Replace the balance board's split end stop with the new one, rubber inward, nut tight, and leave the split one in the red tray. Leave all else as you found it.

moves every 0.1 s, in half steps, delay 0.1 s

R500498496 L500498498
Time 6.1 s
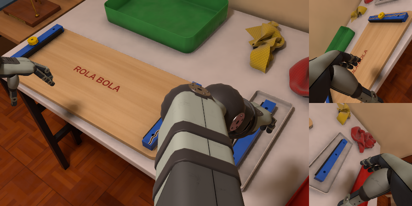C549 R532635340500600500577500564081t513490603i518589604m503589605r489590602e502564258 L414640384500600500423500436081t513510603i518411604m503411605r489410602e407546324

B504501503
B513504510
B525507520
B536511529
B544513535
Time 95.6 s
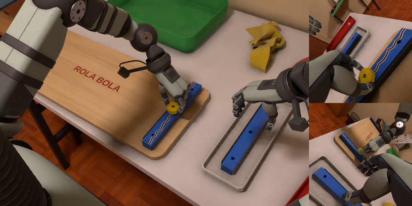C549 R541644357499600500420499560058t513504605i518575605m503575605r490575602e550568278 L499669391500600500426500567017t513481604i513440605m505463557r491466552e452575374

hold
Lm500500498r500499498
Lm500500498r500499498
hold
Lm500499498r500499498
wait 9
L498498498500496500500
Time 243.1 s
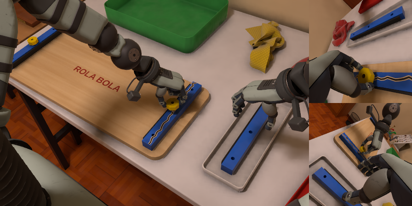C549 R541643357499600500420499560058t513504605i518575605m503575605r490575602e550568278 L498665391500600500401500487017t512481604i513441605m505462553r491464547e431562374

L498478500
L498480498
L500486498
hold
hold
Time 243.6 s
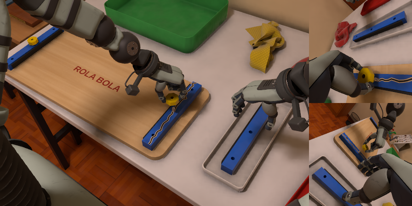C549 R541643357499600500420499560058t513504605i518575605m503575605r490575602e550568279 L499660391500600500401500487017t512481605i512441605m505462553r491464547e429560372

hold
L484498510500502500500
L468498522500504500500
L450496534500508500500
R496498500 L436494544500512500500
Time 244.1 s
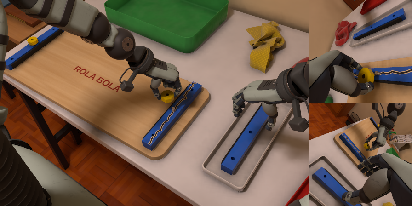C549 R541644357499600500420499560058t513504605i518575605m503575605r490575602e550568279 L494660394500600500401500489017t512481605i512441605m505462553r491464547e426560373

R484498510 L432494548500512500500
R470500522 L432494548500512500500
R456504534 L432494550500512500500
R444508542500498500500 L434494550500510500500
R440510544 L434494548500510500500
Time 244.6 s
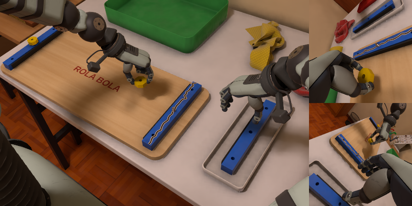C549 R534644364500600500420500560058t513504605i518575605m503575605r490575602e549569283 L476658408500600500400500501017t512481605i512441605m505462553r491464547e412562378

R440514544 L434494546500512500500
R442516542 L446494536500510500500
R444520540 L464496524500506500500
R444522540 L482496512
R446524540
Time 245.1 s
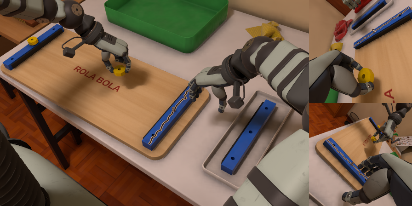C549 R518649376500600500420500560058t513504605i518575605m503575605r490575602e543571297 L462657419501600500400501509017t512481605i512441605m505462553r491464547e403565380

R448526538
R448528538
R450534536500500498500
R452536532
R462530524
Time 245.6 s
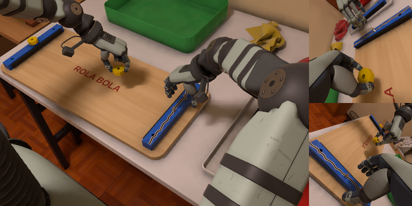C549 R503658388500600499420501560058t513504605i518575605m503575605r490575602e536577310 L462657419500600500400500509017t512481605i512441605m505462553r491464547e403565380

R474524516
R488512508
R498502500
hold
hold
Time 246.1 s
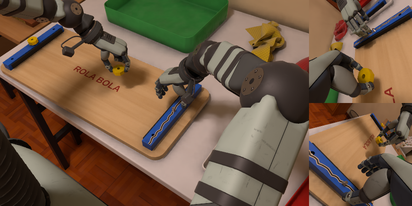C549 R498662391500600500420501560058t513504605i518575605m503575605r490575602e532581316 L462657419500600500400500509017t512481605i512441605m505462553r491464547e403565380

Lt502484496
hold
R502498496
L502498496
R502498496
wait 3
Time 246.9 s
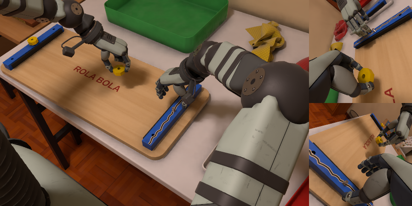C549 R499662391500600500420501560058t513504605i518575605m503575605r490575602e532581316 L462657419500600500400500509017t512481604i512441605m505462553r491464547e403565380

R500504498t500502500i500497500m500497500r500497500
R500512498502498502500t500508500i500496500
R498520498t500501500i500499500m500499500r500499500
R498524498t500504500i500498500m500498500r500499500
R498526498t500498500i500501500m500499500
R498526498e506526508
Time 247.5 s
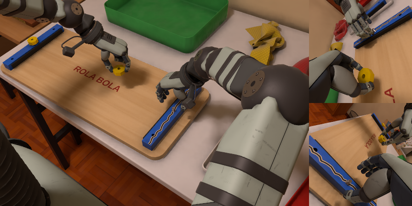C549 R499666391500600500419499559052t513508605i518572606m503573605r490573602e533584317 L462657419500600500400500509017t512481604i512441605m505462553r491464547e403565380

R500526496
R502524496
R500520496 L500498498
R500514498
R500508498
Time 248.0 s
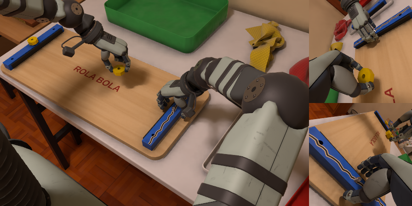C549 R498673391500600500419499559053t513507605i518572605m503572605r490573602e534589318 L462657419500600500400500509017t512481604i512441605m505462553r491464547e403565380

hold
hold
Rt500501500i500499500m500498500r500498500
Rt500504500i500496500m500495500r500495500
Rm500495500
Rt500504500i500496500m500495500r500495500
